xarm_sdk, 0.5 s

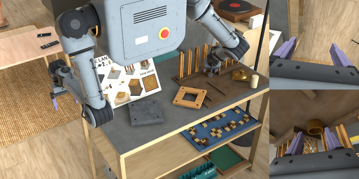R 286 -643 876, 48 -32 -82, 56 83 0, 58. L 275 280 1009, 0 0 -100, 0 100 0, 94. Base. Camera -991 533 1966, 72 -36 -59, -48 -87 -5
right.set_servo_cartesian([285.9, -643.4, 876.0, 179.7, 35.1, 145.6])
right.set_gripper_position(524)
left.set_servo_cartesian([274.8, 279.6, 1009.2, 180.0, 0.0, 180.0])
left.set_gripper_position(850)
base.move(0.0, 0.0, 0.0)

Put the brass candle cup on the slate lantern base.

right.set_servo_cartesian([292.7, -646.6, 864.9, 179.8, 35.1, 145.7])
left.set_servo_cartesian([274.8, 279.5, 1008.9, 180.0, 0.0, 180.0])
base.move(0.1, 0.0, 0.0)
